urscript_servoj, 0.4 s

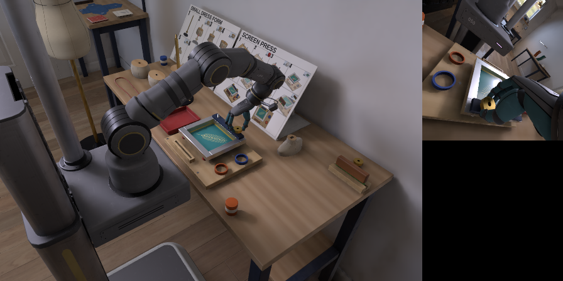R joints 7 56 17 69 6 88 -148, 468 67 82, 0 0 -100, -89 47 0, 24, tips 14 21 104, 18 58 105, 4 57 105. Torso joints 530. Base. Camera -99 -613 762, 42 64 -64, 83 -56 0
servoj([0.1216, 0.9740, 0.2918, 1.2097, 0.1048, 1.5317, -2.5761])
rq_move(178)
set_thumb([0.014, 0.021, 0.104])
set_index([0.018, 0.058, 0.105])
set_middle([0.004, 0.057, 0.105])
set_torso([0.530])
set_base([0.000, 0.000, 0.0000])

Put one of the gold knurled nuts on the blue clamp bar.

servoj([0.2029, 0.8832, 0.2739, 1.3766, 0.2903, 1.3361, -2.3669])
rq_move(224)
set_thumb([0.014, 0.035, 0.100])
set_index([0.017, 0.048, 0.103])
set_middle([0.004, 0.053, 0.104])
